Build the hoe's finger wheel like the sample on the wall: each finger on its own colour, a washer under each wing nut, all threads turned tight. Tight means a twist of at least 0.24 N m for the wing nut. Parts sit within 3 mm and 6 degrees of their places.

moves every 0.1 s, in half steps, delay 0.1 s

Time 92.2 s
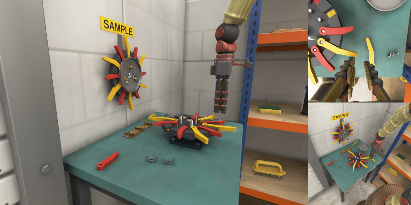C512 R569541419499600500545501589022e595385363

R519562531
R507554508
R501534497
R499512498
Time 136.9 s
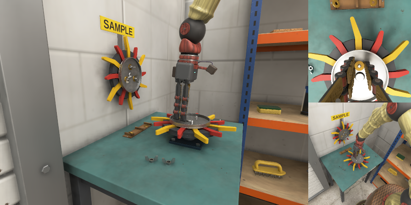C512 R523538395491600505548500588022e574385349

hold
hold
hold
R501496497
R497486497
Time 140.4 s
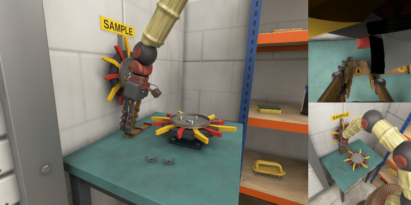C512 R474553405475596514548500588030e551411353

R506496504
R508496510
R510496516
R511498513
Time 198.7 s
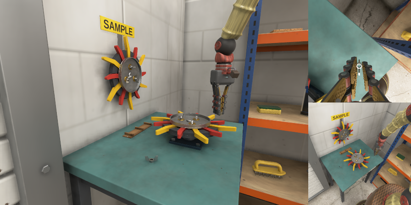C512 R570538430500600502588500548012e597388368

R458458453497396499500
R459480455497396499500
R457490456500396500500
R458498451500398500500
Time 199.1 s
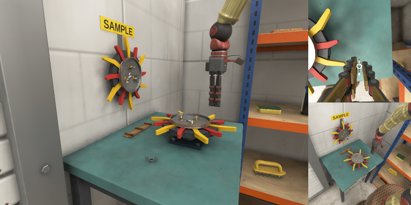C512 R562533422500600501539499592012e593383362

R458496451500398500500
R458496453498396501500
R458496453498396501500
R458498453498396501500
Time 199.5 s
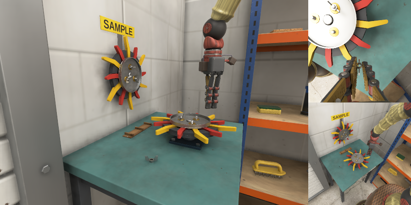C512 R551533411500600501455499589012e588382357

R458496453501396502500
R458496453501398502500
R458496453500400500500
R462498458498408501500
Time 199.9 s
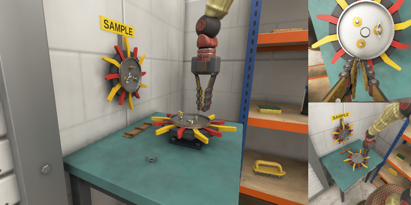C512 R543533402500600501410499543012e583381351

R469498464498422501500
R481502477498448501500
R491504486500472500500
R498502494501488502500
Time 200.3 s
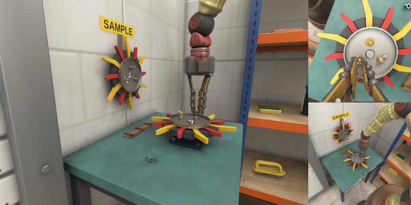C512 R537534396500600501400500495012e580382349

hold
hold
hold
R501498497
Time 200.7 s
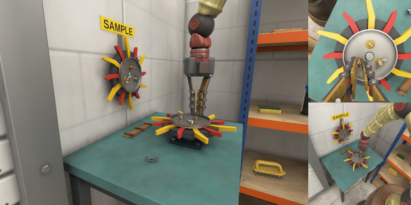C512 R537534396499600501400499492012e580382349

R501502497
R501504496
R501506497
R501506497
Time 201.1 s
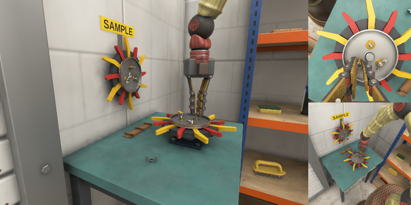C512 R537536396499600501400500492012e579382350

R501506497
R501506497500504500500
R501504497500516500500
R502500499500534500500
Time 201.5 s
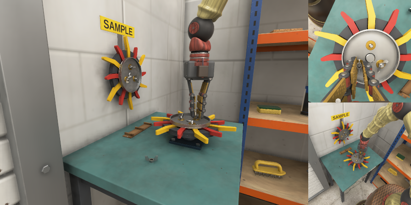C512 R537537396500600501400500497012e579383350

R502498499500562500500
R502498499500586500500
R502498499500596500500
R502498499500598500500
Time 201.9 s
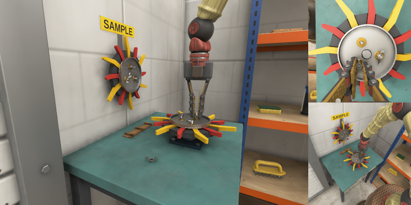C512 R537537396499600500414499551011e579384351

R502498499500598500500
R502498499500598500500
R502498499500600500500
R502498499500596500500
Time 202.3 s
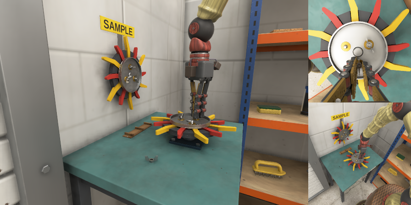C512 R537537396499600500478499598011e579384351

R501498497500574500500
R501498497500550500500
R501498497500526500500
hold
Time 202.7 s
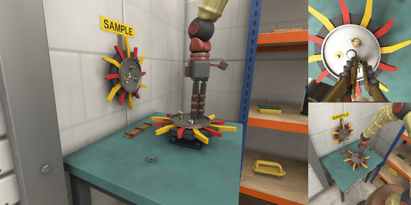C512 R537537396499600501509500600011e579384351

hold
R501498497500500500512
hold
hold
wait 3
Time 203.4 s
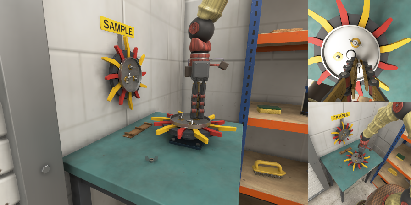C512 R537537396499600500510500600016e579384351

hold
hold
R502496499500500500511
R501492497
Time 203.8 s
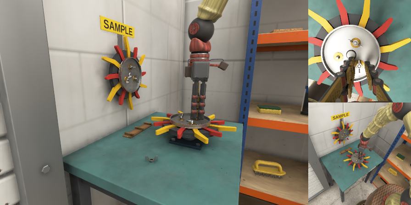C512 R537537396499600500510500600025e579384351

R502486495
R507488491
R516494486
R524498479
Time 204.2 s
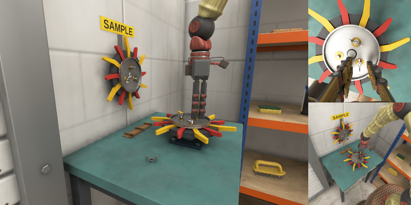C512 R538536395499600500510500600035e580382350

R524496472
R515496465
R500496464
R484498465
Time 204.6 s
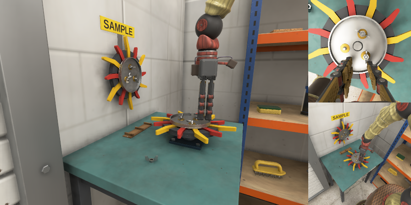C512 R542536390499600501510499600035e582380346

R474494473
R485484486
R495474504
R487478534
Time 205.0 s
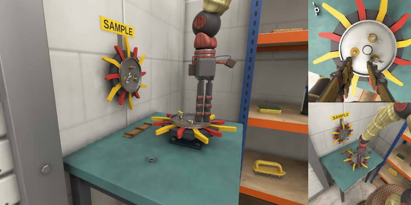C512 R538534386500600501510499600035e581379344

R471492557
R472510548
R490522520
R522514501
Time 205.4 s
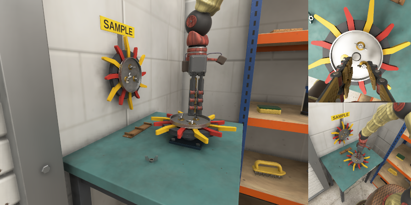C512 R533536395500600500510500600035e578383349

R544500491
R547494482
R537498472
R516498467
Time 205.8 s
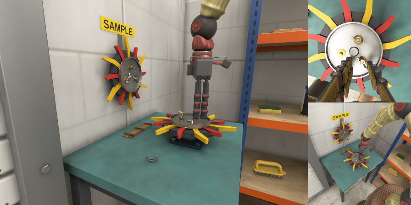C512 R541536393499600500510500600035e582381348

R499498462
R484498465
R474496473
R483484487
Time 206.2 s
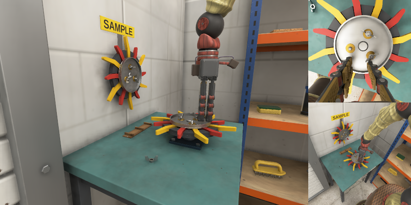C512 R539536386499600501510499600035e580380345

R495474504
R487478534
R471492557
R472510546
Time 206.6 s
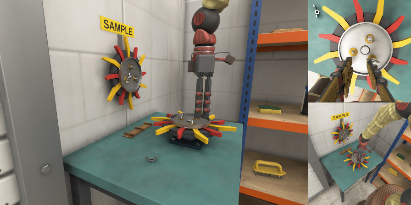C512 R536533390499600501510500600035e579381347

R490522520
R522514501
R544500491
R547494482
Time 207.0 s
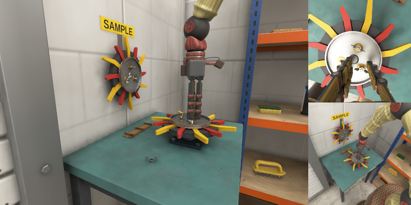C512 R536536395500600500510500600035e580382349

R537496472
R516496467
R499498462
R484498465
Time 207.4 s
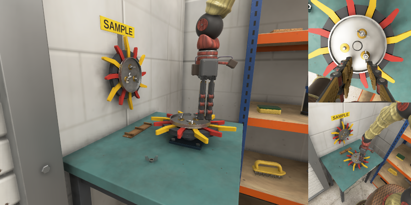C512 R542536390499600501510499600035e582380346

R474496473
R483486489
R495476504
R487478534
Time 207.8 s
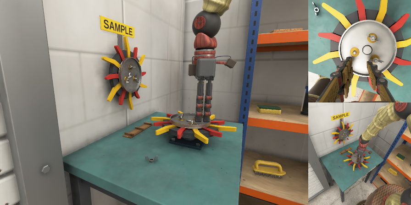C512 R538534386500600501510500600035e581379344

R470492555
R472510546
R492520520
R522512501
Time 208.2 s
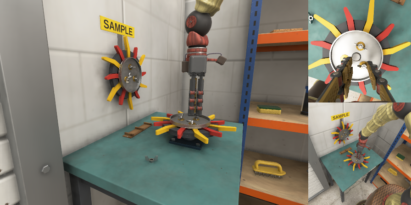C512 R533535395500600500510500600035e578383349

R544500493
R547494482
R537496472
R516498467
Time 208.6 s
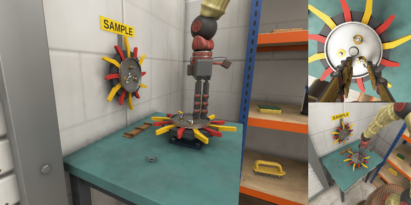C512 R541536392499600500510500600035e582381348

R499498462
R484498465
R474496473
R483486487
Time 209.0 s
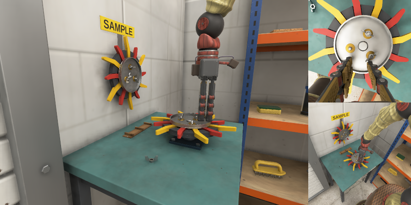C512 R539536387499600501510499600035e580380345

R495476504
R487480534
R470492555
R473510545
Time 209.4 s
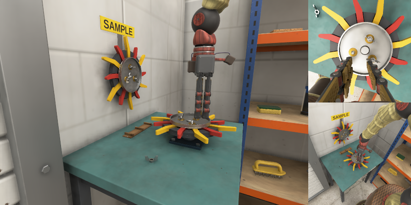C512 R536533390499600501510500600035e579381347

R488520521
R501514502
hold
R502494495
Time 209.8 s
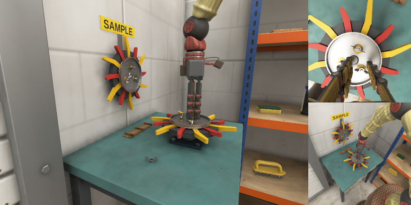C512 R533536395500600500510500600035e577383350

hold
R504498499
R523498498
R542496494
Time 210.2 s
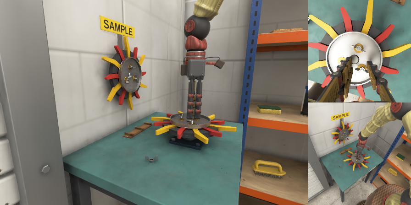C512 R534536395499600500510500600035e578383350

R545494484
R535496473
R517496464
R499498462
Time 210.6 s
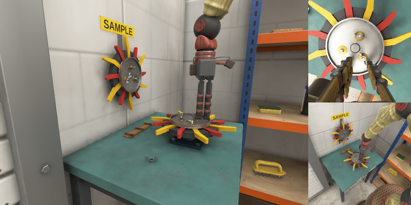C512 R542536391499600501510500600035e582380347

R484498465
R474496473
R483486489
R495478504
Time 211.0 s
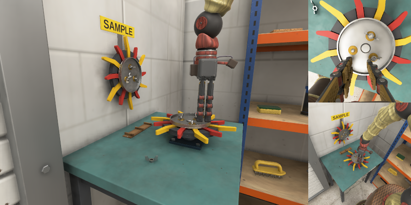C512 R538535385500600501510500600035e580380344

R487480534
R470492555
R472508546
R490518520
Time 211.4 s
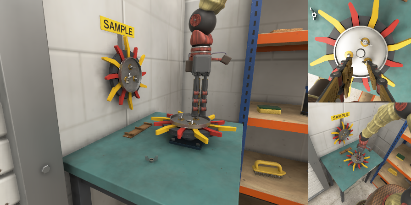C512 R533534394500600500510500600035e578382349

R522512501
R544500493
R547494484
R537496472
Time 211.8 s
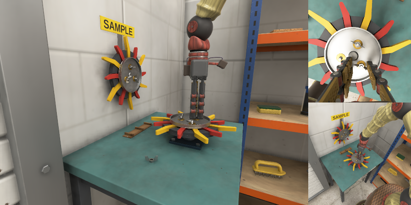C512 R540536394499600500510500600035e581381349

R516498467
R499498462
R482498466
R474496473
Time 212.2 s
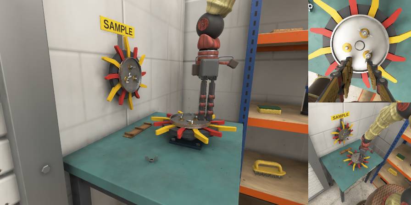C512 R540536387499600501510499600035e581380345

R485488486
R497478503
R485480535
R469492555
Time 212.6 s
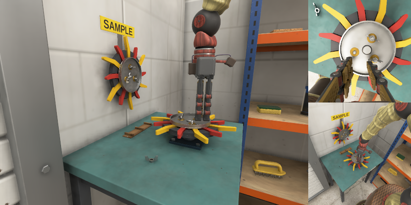C512 R538533387500600501510499600035e580379345

R473510545
R492518520
R522510501
R542498492
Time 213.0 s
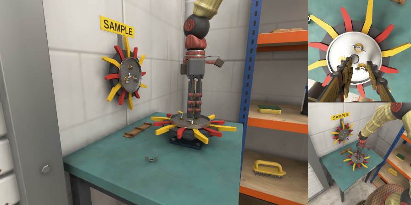C512 R533536395500600500510500600035e578383350

R547494482
R537496472502500499500
R516498467
R499498462
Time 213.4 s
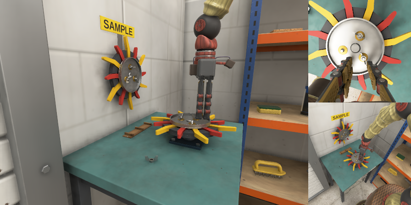C512 R542536391499600501510499600035e582380347

R484498465
R474496473
R483488487
R497480503
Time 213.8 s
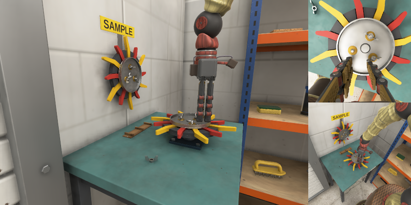C512 R538535386500600501510499600035e580380344

R487482534
R471494557
R473508545
R490516520
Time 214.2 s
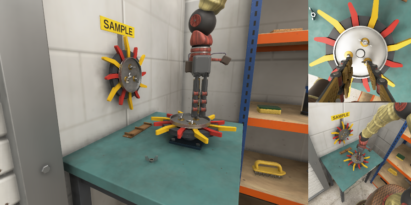C512 R533534394500600501510499600035e578382348

R521510499
R544498491
R547494482
R534496477
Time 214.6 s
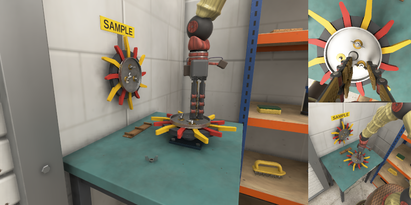C512 R540536394499600501510499600035e581381349

R506498494
R484498514499500498491
R476498521
R480498515
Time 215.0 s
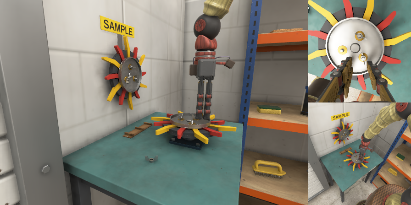C512 R539536394500600501510499600035e580382350

R491496505
hold
hold
hold
